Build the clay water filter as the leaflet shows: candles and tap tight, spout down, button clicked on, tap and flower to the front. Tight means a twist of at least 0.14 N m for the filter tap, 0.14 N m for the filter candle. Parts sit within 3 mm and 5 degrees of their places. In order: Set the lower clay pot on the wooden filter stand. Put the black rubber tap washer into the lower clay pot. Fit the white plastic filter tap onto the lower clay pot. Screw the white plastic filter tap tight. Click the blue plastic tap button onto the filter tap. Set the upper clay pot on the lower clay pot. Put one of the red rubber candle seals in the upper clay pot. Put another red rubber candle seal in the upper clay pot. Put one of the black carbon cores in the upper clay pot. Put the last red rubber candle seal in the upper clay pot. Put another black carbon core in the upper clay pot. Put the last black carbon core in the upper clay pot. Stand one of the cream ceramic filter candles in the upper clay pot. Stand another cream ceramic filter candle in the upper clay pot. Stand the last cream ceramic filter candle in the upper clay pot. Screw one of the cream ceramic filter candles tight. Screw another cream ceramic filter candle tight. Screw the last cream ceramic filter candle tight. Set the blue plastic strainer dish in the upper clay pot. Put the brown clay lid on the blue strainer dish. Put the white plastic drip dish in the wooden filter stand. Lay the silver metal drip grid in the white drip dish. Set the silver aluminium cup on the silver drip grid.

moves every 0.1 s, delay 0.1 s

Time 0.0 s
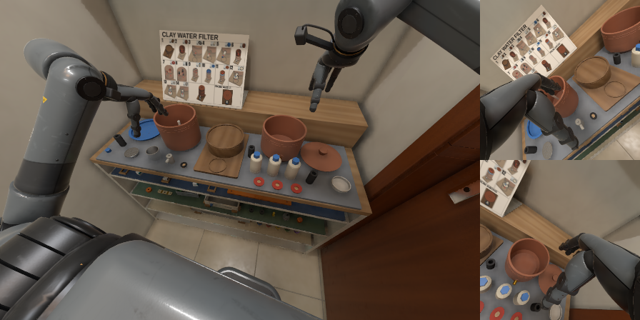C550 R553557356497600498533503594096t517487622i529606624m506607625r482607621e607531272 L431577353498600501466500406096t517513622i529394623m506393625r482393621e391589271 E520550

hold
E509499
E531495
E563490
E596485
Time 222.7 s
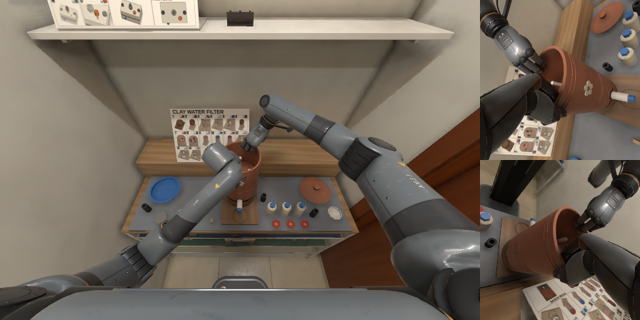C550 R516636381486594532433515427001t517538623i524556624m506556624r486562620e574570308 L488636347464593513440488421001t516461623i524443625m506443624r486458556e435620261 E500550

Rt500499500i500501500m500501500r500501500 Lt500501500i500499500m500499500
Rt500499500i500501500 Lt500501500i500499500
Rt500498500i500502500m500502500r500502500 Lt500502499i500499499m500499499
Rt500498500i500502500m500503500r500503500 Lt500502499i500499499m500498499
Rt500495500i500504500m500505500r500505500 Lt500507500i500495500m500495500r500501502
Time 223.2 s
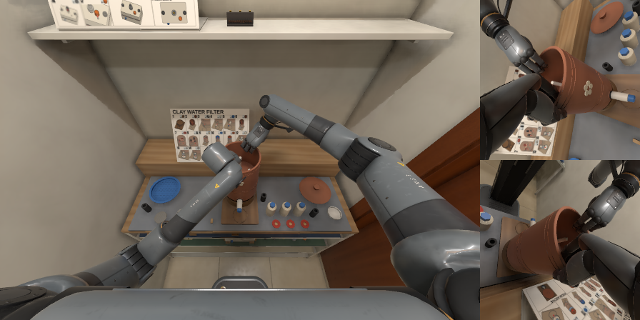C550 R516636381486594532433515427006t516536623i525558625m506558624r486564620e574570308 L488636347464592512440487421006t516463623i525440625m506440624r486458556e435620261 E500550

Ri500505500m500505500 Li500495499m500494500r500501505
Ri500503500m500502500r500501501 L500500499m500497500r500500506
Rt501498500r500499501 Li500500499m500501500r500501506
Rt501497500i500502500m500502500r500500501 Lt500504500i500498500m500499500r500501505
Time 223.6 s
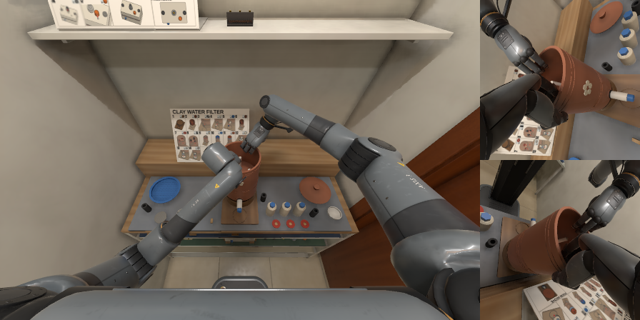C550 R516636381486594532433515428015t516531623i525563625m506563624r486568621e574570308 L488636346464592512440487421017t516469623i525436624m506435624r487458562e435620261 E500550

Rt500493500i501507500m500507500r500505500 Lt501507500i500495500m500495500r500501504
Rr500504500
Rr500501500
Rt500498500r500499500 Lt500502500
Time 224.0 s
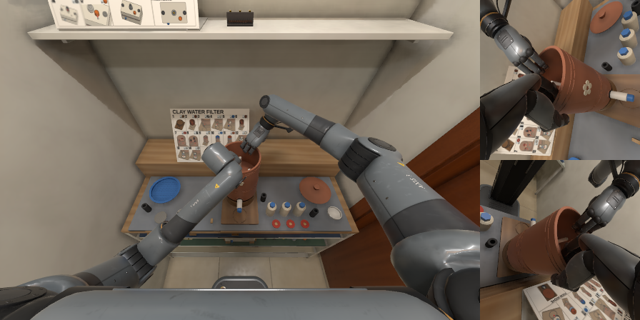C550 R516636381486594532433515427027t516525624i526569625m506569624r485571621e574570308 L488636346464592512440487421027t517475623i525431624m506431624r487460566e435620261 E500550

hold
Li500499500
R500498500 L500498500
R500495500t500498500i500501500m500501500r500501500 L500496500t500501500i500498500m500499500
R500491499 L500492500
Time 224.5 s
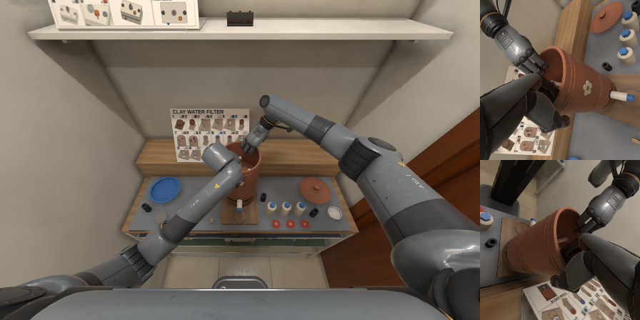C550 R516635381486594532433515427029t516524623i526570625m506570624r485570621e574570308 L488636346464592512440487421030t517476623i526430624m506430624r487460566e435620261 E500550

R500488499t500497500i500503500m500503500r500503500 L500488499t500503500i500498500m500497500
R501485500i500502500 L500485499
R501484500t500498500i500503500m500503500r500503500 L500484499t500503500i500497500m500497500
R504484498t500498500 L500484497501502500500
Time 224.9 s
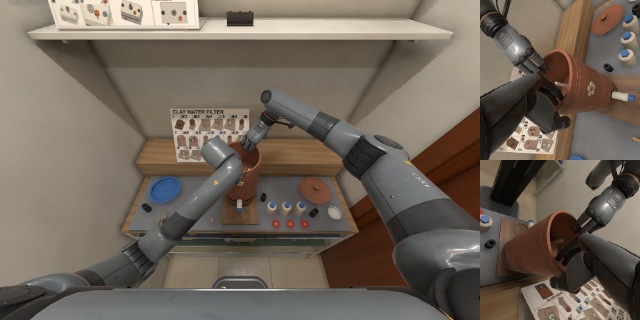C550 R516629381486594532433515427035t516521623i526572625m506573624r485573621e576568308 L488630346464592512440487421035t517479623i526428624m506427624r487460566e436619263 E500550

R507484496500501501500t500497500i500502500m500502500r500502500e517492497 L500484494501504500500t500503500i500497500m500498500
R512484493500503502500t501496500i500503500m500503500r500503500 L500484490501506500500t500503500i500497500m500497500
R516485492500504502500 L500485487502508501500t500503500
R517487492500503502500t500497500i500503500m500503500r500503500 L500487486502509501500t500503500i500497500m500497500
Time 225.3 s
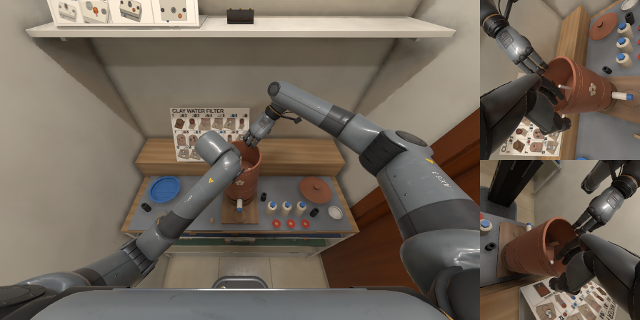C550 R521621379486593533430514430041t517518623i526576625m506576624r485576621e585564306 L488621342465592518433489427041t517482623i526424624m506424624r487460566e434619263 E500550

R514489492500502503500i500502500 L500490488502507500500t500503500
R510493495500502502500t500498500i500502500m500502500r500502500 L500493492501505500500m500498500
R506496498 L499496496500503500500
R502498500 L499498499
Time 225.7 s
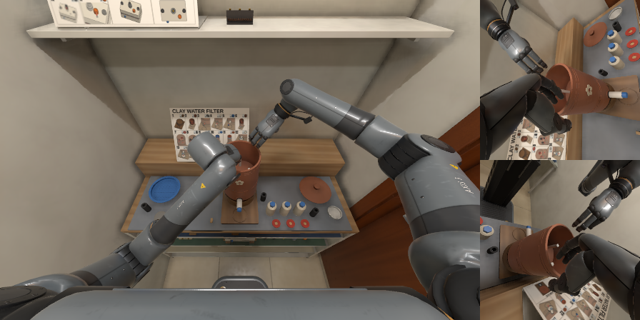C550 R526618377484593534428513432046t517516623i526578625m506578624r485578621e592564303 L488618339466591523427490432046t517484623i526422624m506422624r487460566e432619262 E500550

L500500500500501500500
R500500500 L500500500
hold
hold
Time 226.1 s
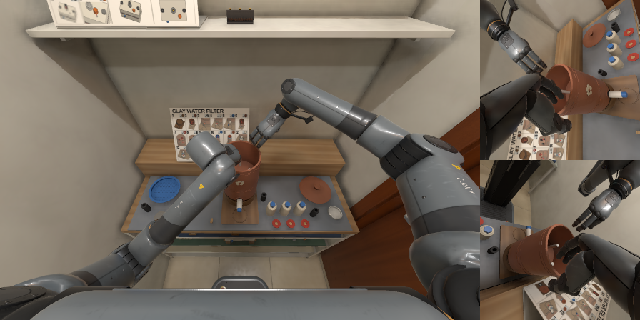C550 R526618376484593534428513432046t517515623i526578625m506578624r485578621e592564303 L488618339467591523426490433046t517485623i526422624m506422624r487460566e432619262 E500550

R500500500500501500500
R500500500 L500501500
L500501501
hold
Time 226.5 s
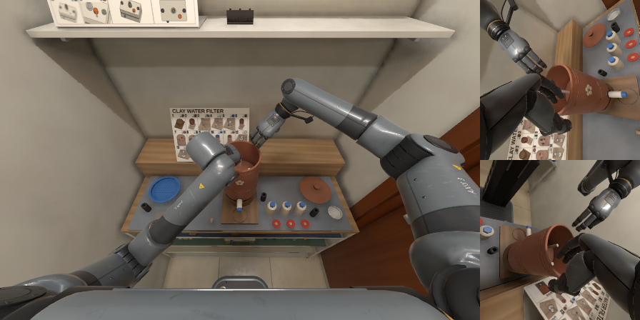C550 R526618376485593534427513433046t517515623i526578625m506578624r485578621e592564303 L488618339467591523426490433046t517485623i526422624m506422624r487460566e432619262 E500550

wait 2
Lt500501500i500498501m500501500
Lt500507501i501492502m500509497
Lt500517501i502482502m500525481
Lt500523500i502481500m500532462
Lt501520498i502482497m500523457
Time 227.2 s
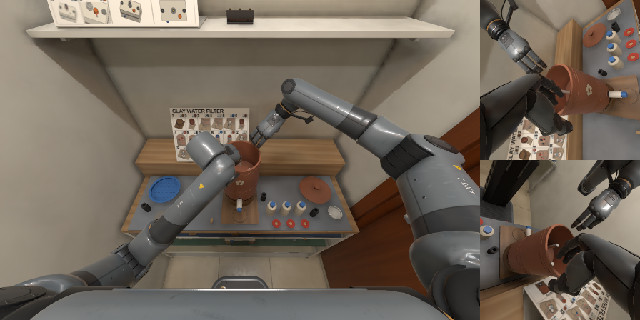C550 R526618376485593534427513433046t517515623i526578625m506578624r485578621e592564303 L488618339467591523426490433055t517496625i528408627m506440613r487460566e432619262 E500550

Lt500513497m500510471
hold
Lm500501496
Lm500500498
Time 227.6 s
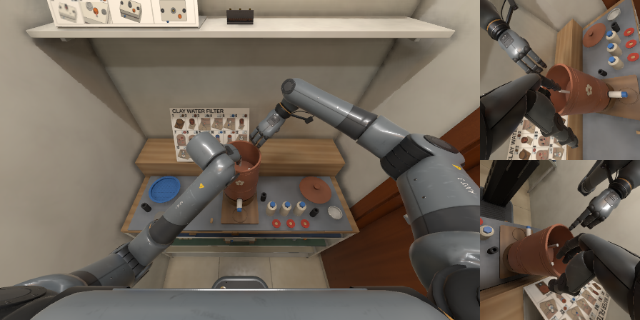C550 R526618376485593534427513433046t517515623i526578625m506578624r485578621e592564303 L488618339467591523426490433070t517512622i529395624m506456576r487460566e432619262 E500550

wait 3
Ri500501500
Rt500495501i501506501m500493497r500498499
Rt500486501i502514501m500479486r501483492
Rt500478500i502522500m500469468r502467474
Rt500477498i502520498m500474461r502465459
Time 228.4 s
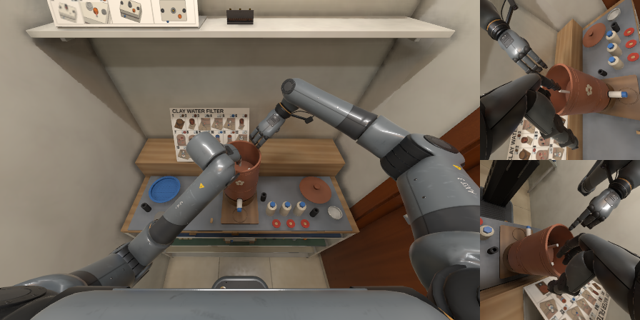C550 R526618376485593534427513433053t517507625i527588626m506564616r485568616e592564303 L488618339467591523426490433071t517513622i529395624m506456575r487460566e432619262 E500550

Ri501513498m500486470r501480456
hold
Rm500498493r500499490
Rm500500495r500500496
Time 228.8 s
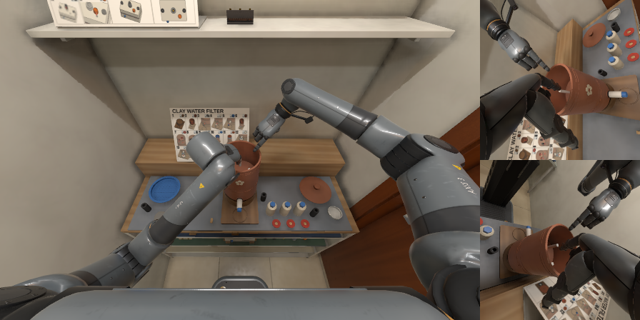C550 R526618376485593534427513433069t517488622i529604624m506543580r487540569e592564303 L488618339467591523426490433071t517513622i529395624m506456575r487460566e432619262 E500550

Rm500501496
hold
hold
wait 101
R503501498500500501500t500502501i500499500 L501501496501501499500t500499501i500502501
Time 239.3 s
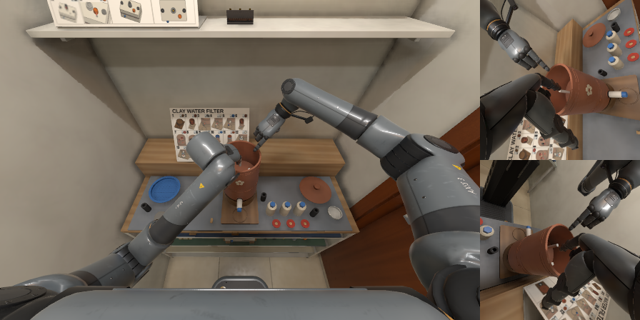C550 R526618376485593534427513433070t517487622i529604624m506544575r487540567e592564303 L488618339467591523426490433071t517513622i529395624m506456575r487460566e432619262 E500550

R508502496499502502500t500503501i500498501 L503503492502502499500t500497501i500504501
R515503492499504503500t500503501 L507505486503504498500
R522504489499505505500i500499500 L512507480504506497500t500492502i500505501
R530507486498506507500t500504501i500496500e527503478 L516510472505508497500
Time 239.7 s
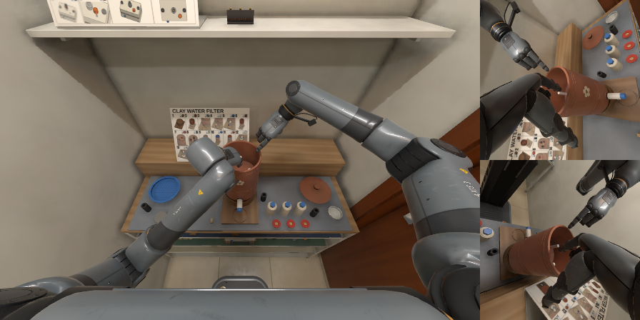C550 R531619374483593534424509436066t517490623i529601625m506544575r487540567e599565298 L490620334470591528423494436066t517510623i529399625m506456575r487460566e430620255 E500550

R536509484498508508500t500507501i500496500e529502474 L518511468507510496500t500489502i499509502m500500498r500500499
R537511481498508507500i500496500 L520514468507511496500t500495500i500504500m500500499r500500501
R536514479498508507500t500505500i500496500 L521517470505511496500i500505499m500500501
R534518479499507506500t500503500i500496500 L522520476504512496500t500499499i500500499m500500501r500500501
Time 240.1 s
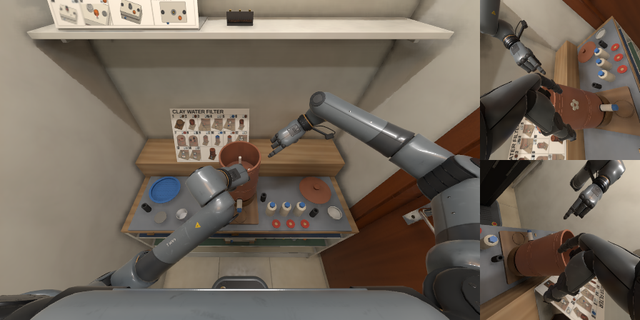C550 R546624367477591533417499445056t517497624i528596625m506544575r487540567e611567286 L499627322480589540414504449053t517500624i528406626m506456574r487460566e423621242 E500550

R531522478499506504500t500504500i500497500 L523522483503513497500t500497500i500502500
R527526476499505502500t500504500i500497500 L525525490502513499500t500495500i500505500
R524529474499505501500i500497500e516498474 L526528494501514499500t500495500i500504500
R523530473500505500500t500503500i500497500 L527529497500514499500t500496500i500503500
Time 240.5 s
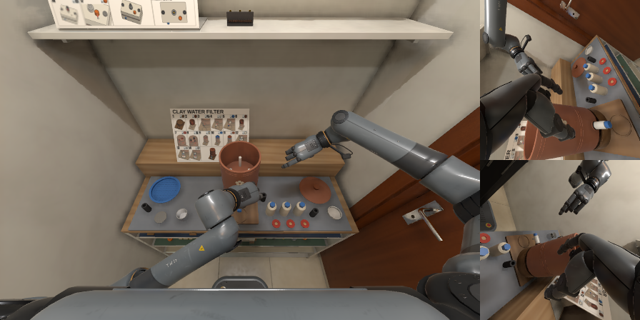C550 R559634357475590535412493453050t517501624i528591625m506544575r487540567e620568273 L510637315491588547406509467047t517497624i527410625m506456575r487460567e421621240 E500550

R523530472500504500500t500503500i500497500 L526529498499514500500t500496500i500504500
R524531472499503500500t500503500i500497500 L526529498500514500500
R524531472500503500500t500503500i500497500 L527529498500514499500t500496500i500504500
R524531472500504500500t500503500i500496500 L527529498500514499500t500499500
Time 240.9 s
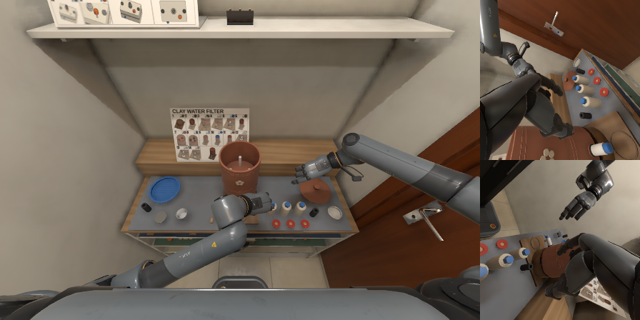C550 R570648344477590536409493459045t517505624i527588625m506544575r487540567e625568263 L522649314502588548401509487041t517493624i527414625m506456575r487460567e423620247 E500550

R523531472500504500500t500503500 L526529498500514500500t500491500i499509500m500500498r500500498
R522531473500504500500i500496500e504501485 L525530499500514500500t500498500i500503500m500500501r500500499
R520532475500504500500t500502500i500496500 L525531500499513499500t500495500i500506500m500500499
R517532478500503500500t500502500 L523532503499511499500t499501500i500499500m500500501r500500501
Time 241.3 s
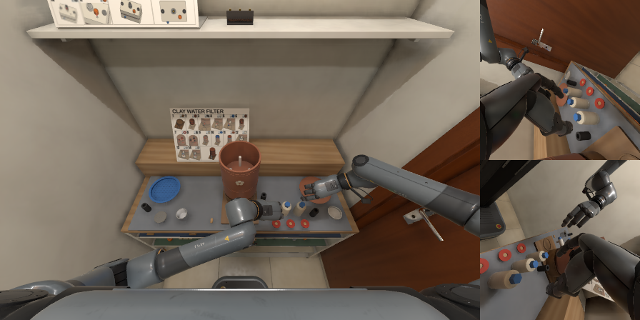C550 R580662332479590538407493465040t517507624i527583625m506544575r487540567e626569255 L534663313511588546401509508033t517488624i527420625m506456575r487460566e427619257 E500550

R513533480499503500500 L521533505500509500500t500501500i500499500
R509534483t499502500 L519535507500507500500
R506534485500502499500t499502500 L517537508500506499500t500501500
R503533488t500499500i500498500e494518500 L513536509500504499500
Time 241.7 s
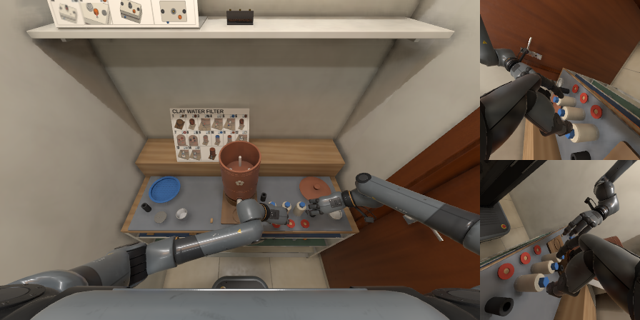C550 R586676324480590538406493468036t517509624i527581625m506544575r487540567e625576252 L543678315517588544403509521034t517488624i527419625m506456575r487460567e436618265 E500550

R502532491500501500500t500504500i499493499m500500498r500500499e492519503 L511534509500503500500
R502531494500501500500t500499500i500499500m500499500r500501500e490521503 L508531507
R501530496t500501500i500503500m500499500e488521504 L506528506500502500500
R500528499m500500501r500500501e487521506 L504525504
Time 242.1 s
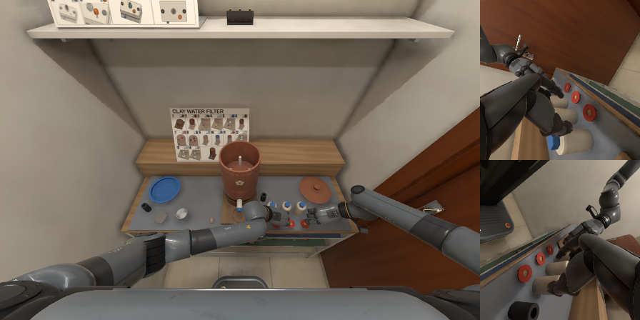C550 R587691320481590538405493470033t517511624i526578625m506544574r487540566e620586253 L547694318519588543404509525034t517489624i527419625m506456575r487459567e445617270 E500550

R500526501i500502500e487520507 L502522503
R499523501e487517507 L500519502
R499520501 L499517502
R500516500 L500515500
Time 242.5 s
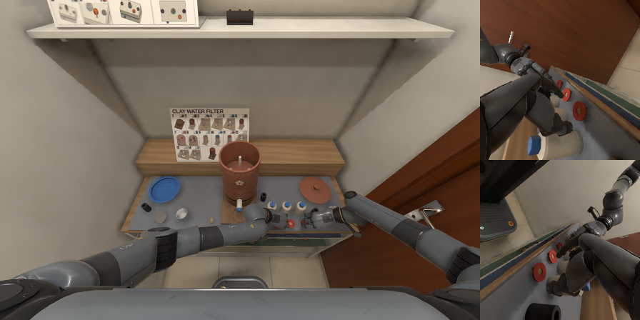C550 R587702321481590538405493470035t517511624i527581625m506544575r487540567e614594256 L548703320520588543404509526034t517489624i527419625m506456575r487459567e451615272 E500550

R501513500 L500513500
R501511500 L500510500
R500509500 L499508500
R499507500 L500506500
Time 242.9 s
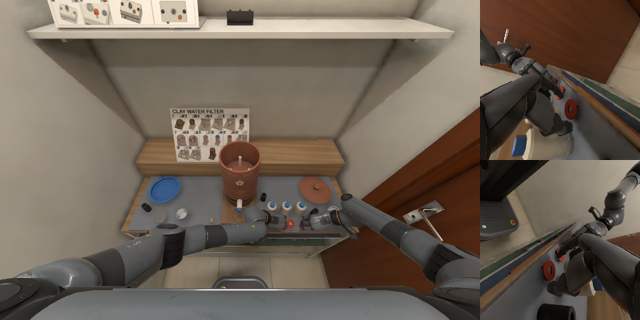C550 R587708321481590538405493470035t517511624i527581625m506544575r487540567e610598258 L548709320520588543404509526034t517489624i527419625m506456575r487459567e455614273 E500550

R500505500 L500505500
R500503500 L500504500
R500502500
L500501500
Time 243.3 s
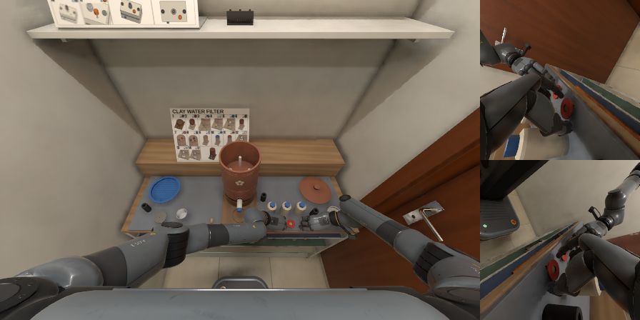C550 R587710321481590538405493470035t517511624i527581625m506544575r487540567e609599259 L548711320520588543404509526034t517489624i527419625m506456575r487459567e456614274 E500550

hold
hold
hold
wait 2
R499501501
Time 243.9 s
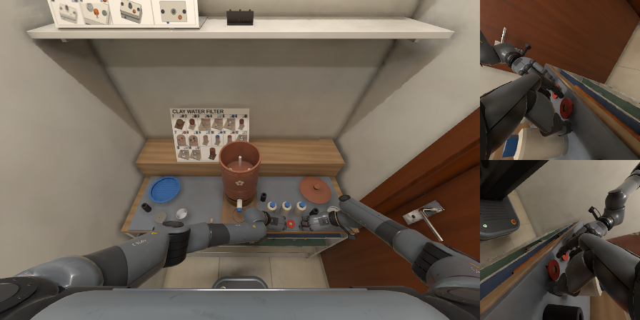C550 R587710321481590538405493470035t517511624i527581625m506544575r487540567e609599259 L548711320520588543404509526034t517489624i527419625m506456575r487459567e457614274 E500550

hold
hold
hold
R500501500 L500500499
R500502500 L500501499
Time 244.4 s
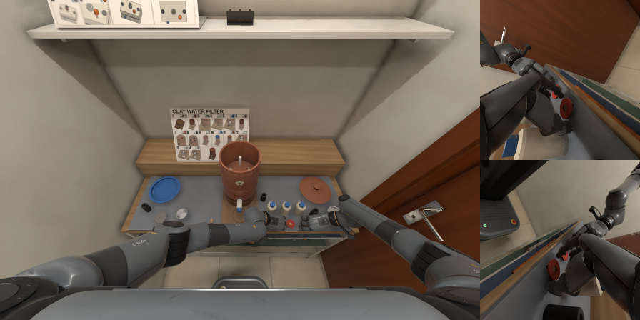C550 R587711321482590538405493470035t517511624i527581625m506544575r487540567e608600260 L548711320520588543404509526034t517489624i527419625m506456575r487459567e457614274 E500550

R499502501 L501502499
hold
R500501500 L500501500
Rt500502500i500497500 Lt500497500i500503500
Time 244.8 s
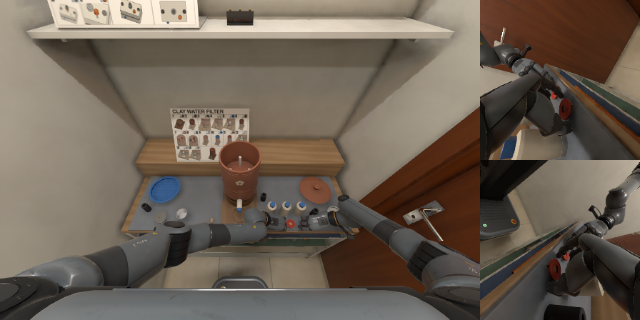C550 R587711321481590538405493470035t517511624i527581625m506544575r487540567e608600260 L548712320520588543404509526034t517489624i527419625m506456575r487459567e458613274 E500550

Rt500505500i499495500 Lt500495500i500505500
hold
Ri500495500 Lt500496500i499506500
Rt501504500i500495500 Lt500496500i499506500
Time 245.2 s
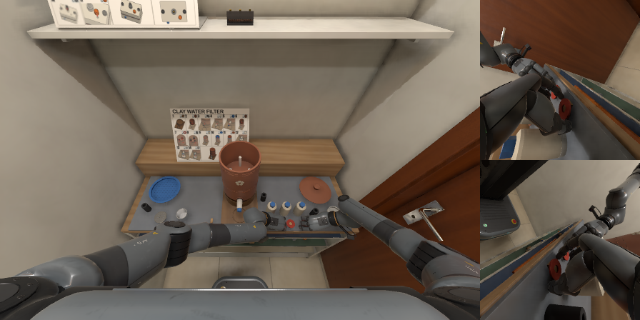C550 R587712321482590538405493470029t516514624i526577625m506544575r487540567e608601260 L548712320520588543404509526029t517485624i526424625m506456575r487459567e458613274 E500550

Rt501504500i500494500 Li499506500
Rt501504500i500494500 Lt500496500i499506500
Rt500505500i499494500 Lt501500500i500502500
Rt501502500i500498500 Lt501495499i500505498m500500499r500500499
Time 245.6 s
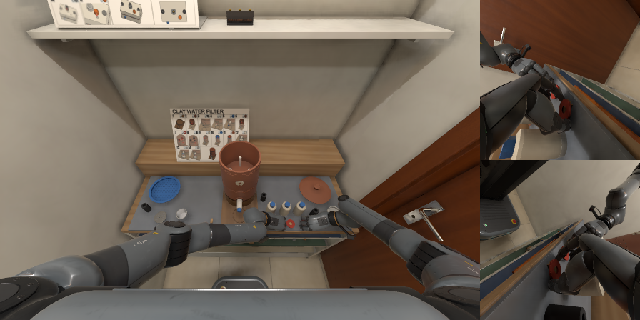C550 R587712321482590538405494470024t516516624i526570625m506544575r487540567e608601260 L548712320520588543404509526024t516483624i526429626m506456575r487459567e458613274 E500550

Rt501506499i500495499m500500499r500500498 Lt501491499i499509498m500500497r500500497
Rt501509499i499492498m500500497r500500497
Rt501507499i499494498 Lt501491499m500500497r500500497
Rm500500497r500500497 Lm500500497r500500497
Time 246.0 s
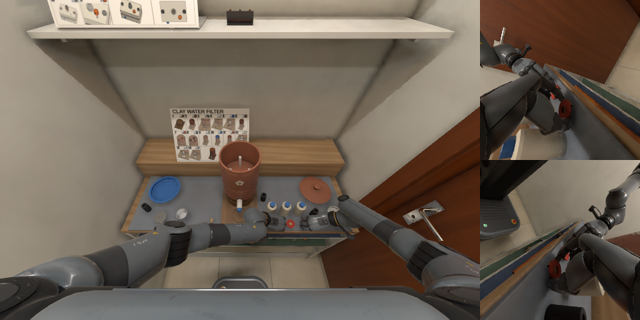C550 R587712321482590538405493470023t516517624i526569625m506544573r487540565e607601260 L548712320520588543404509526022t516482624i526431625m506456572r487459564e458613274 E500550

Rm500500497r500500497 Lm500500497r500500497
Rm500500497 Lm500500497r500500497
Rm500500497r500501498
Lm500500497r500499497
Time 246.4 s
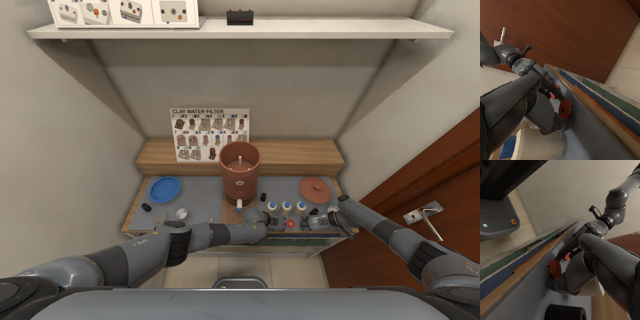C550 R587712321482590538405493470023t516517624i526569625m506544568r487541561e607601260 L548712320520588543404509526022t516482624i526430625m506456567r487459559e458613274 E500550

hold
hold
Lm500500497r500499498
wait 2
R500498500 L500499500
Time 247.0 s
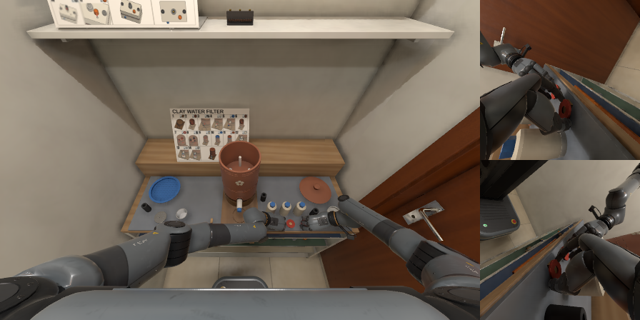C550 R587712321481590538405493470023t516517624i526569625m506544568r487541561e607601260 L548712320520588543404509526022t516482624i526430625m506456564r486458557e458613274 E500550

R499497500 L500497500
R500494500 L501494499
R500491499 L501490498
R499488499 L500486498
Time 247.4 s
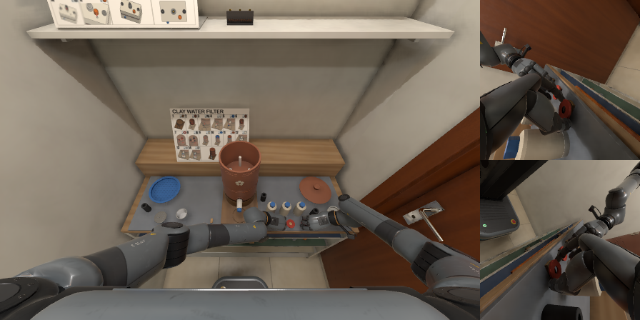C550 R587709321482590538405493470023t516517624i526569625m506544568r487541561e610599259 L549709319520588543404509526022t516482624i526430625m506456564r486458556e455614273 E500550

R499485499 L499482499500499499500
R500480499e515484494 L498477497500497499500
R500477500e516481495 L496472497500496500500
R500475501 L494466496500495500500
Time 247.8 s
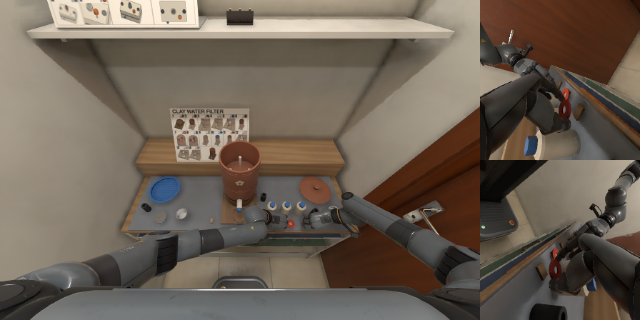C550 R587701321482590538405494470023t516517624i526569625m506544568r487541561e616592256 L548699318519588544403509523022t516482624i526430625m506456564r486458556e447618267 E500550

R500474502 L493462495500494500500
R500473503 L491460495500492500500
R499474504 L489460496500490500500e489509469
R499476506500501500500 L486460497500487500500e493509466
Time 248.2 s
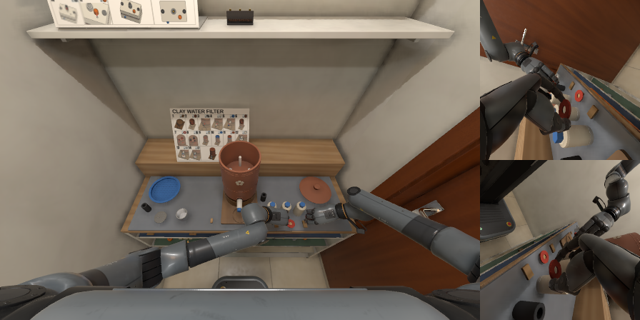C550 R587689322482591538405494470023t516517624i526569625m506544568r487541561e622584253 L544682317514588545401510511022t516482624i526431625m506456564r486458556e440622256 E500550

R498477507 L484461498500485501500e496507467
R498478507500501501500 L481462499500484501500e494504474
R498480508 L480463499500483500500e493502480
R498481508500501500500 L479463499500482500500e497503478
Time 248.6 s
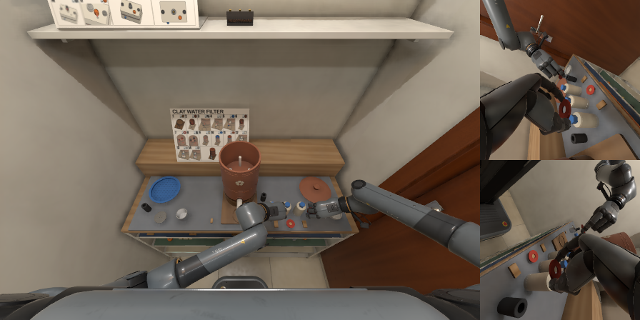C550 R586680325482590539404493472023t516517624i526569625m506544568r487541561e624578253 L535664316502588547401509487022t516482624i526431625m506456564r486458556e437624245 E500550

R498480508 L480463499500482500500
R498480508500501500500 L480463500500482501500e503502485
R498480507500502501500 L480463500500482501500e500500495
R498481508 L481464500500482500500e501500498
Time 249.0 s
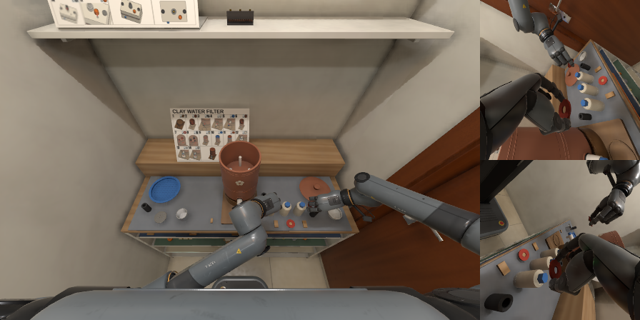C550 R585671329483590539404493474023t516517624i526569625m506544568r487541561e626572253 L525648316489588546409509460022t516482624i526431625m506456564r486458556e437625238 E500550

R498481508500501500500 L483465501500482500500e502500504
R497481508 L484469503500482501500e504500510
R497483508500501500500 L484474506500482501500e503499517
R497484509500502500500 L486479509500483500500e503499521
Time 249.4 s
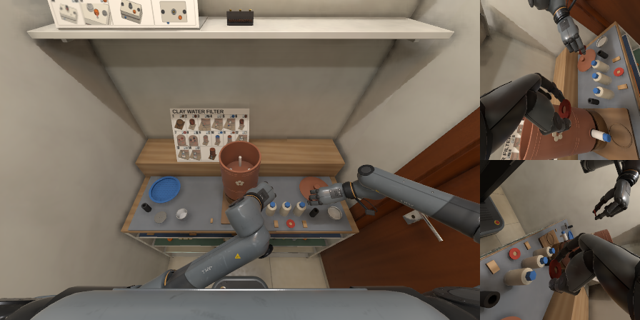C550 R584663332484591539403493475023t516517624i526569625m506544568r487541561e627568254 L517634318477588541423509437022t516482624i526431625m506456564r486458556e438624242 E500550

R497484509 L487483511500483500500e504498522
R497485509500501500500 L487486513500482501500e506497522
R496486509500501500500 L487488514500482501500e507496523
R496486509500501500500 L487488515500482500500e506495524
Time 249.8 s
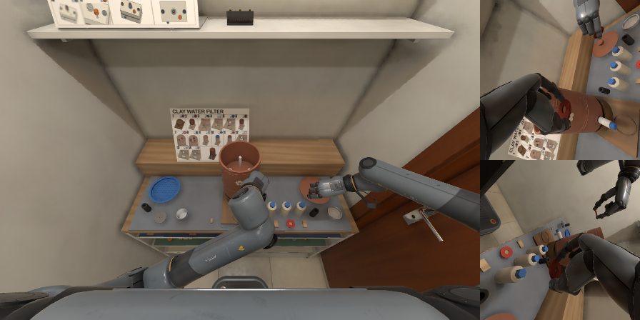C550 R582656336485590540403493477023t516517624i526569625m506544568r487541561e628564254 L510627323466588533443509418022t516482624i526431625m506456564r486458556e439623251 E500550

R496486509500502500500 L487488515500483500500e507495523
R496486509 L486489515500483501500e512496518
R496486508500501500500 L486488515500482500500e516497513
R496486508500502500500 L486488515500482500500
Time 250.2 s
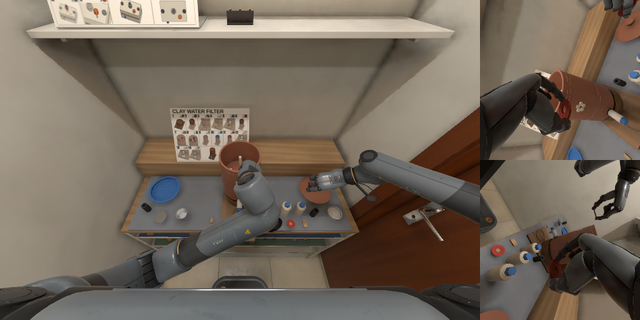C550 R581649340486591540402494479023t516517624i526569625m506544568r487541561e628562255 L504622330459588523468509406022t516482624i526431625m506456564r486458556e444621259 E500550

R496485509 L487489516500483501500
R496485510500501500500 L488491517500483501500
R495486510500501500500 L488492518500482500500
R494485511500502501500e499493506 L489495520500482500500
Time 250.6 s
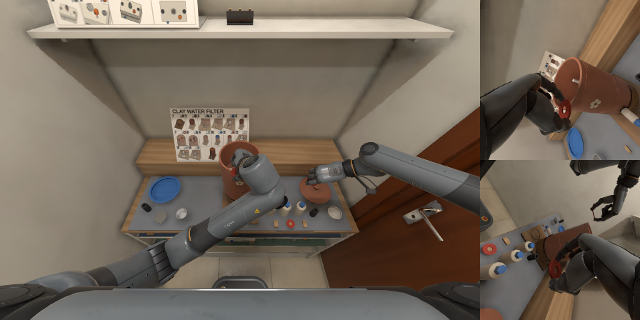C550 R579643344487591540402494482023t516517624i526569625m506544568r487541561e628560257 L498618337454588511494509401022t516482624i526431625m506456564r486458556e452619265 E500550

R493484511500502501500 L490499523500482500500
R492484512500502500500 L492501525500483500500e511488522
R492484513500502500500 L493503526500483500500e506486528
R492484513500502500500 L493504525501484500500e505485526
